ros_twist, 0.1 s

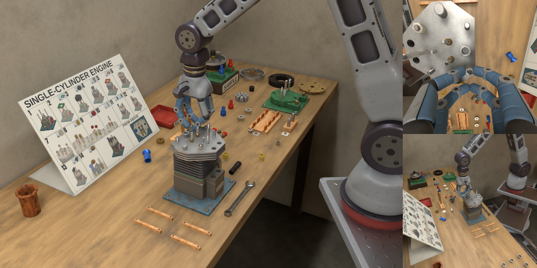R 718 -254 187, 1 0 -100, 83 -55 1, 10, tips 18 -14 144, 18 12 145, -18 6 144, -18 -7 144. Base. Camera 752 757 761, -4 -85 -52, -100 5 0

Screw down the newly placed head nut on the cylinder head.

twist: {linear: {x: 0.034, y: -0.010, z: 0.001}, angular: {x: 0.00, y: -0.01, z: 2.06}}
gripper: {position: 0.009}
thumb: {thumb_x: 0.000, thumb_y: 0.000, thumb_z: 0.000}
index: {index_x: 0.000, index_y: 0.000, index_z: 0.000}
middle: {middle_x: 0.000, middle_y: 0.000, middle_z: 0.000}
ring: {ring_x: 0.000, ring_y: 0.000, ring_z: 0.000}
cmd_vel: {linear: {x: 0.000, y: 0.000}, angular: {z: 0.00}}
